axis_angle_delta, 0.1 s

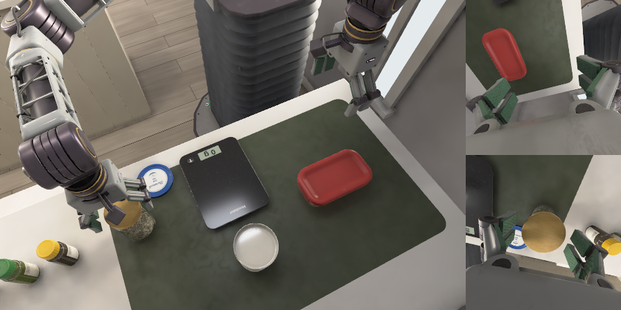R 540 -570 131, 0 0 -100, 0 -100 0, 95. L 527 -60 220, 0 0 -100, -100 0 0, 112. Camera 824 -425 712, -45 18 -88, 42 91 -4

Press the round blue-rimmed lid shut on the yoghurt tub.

right position: 0.0 0.0 1.4; rotation: 0.03 0.04 -1.00 1.8
left position: 0.0 0.0 0.0
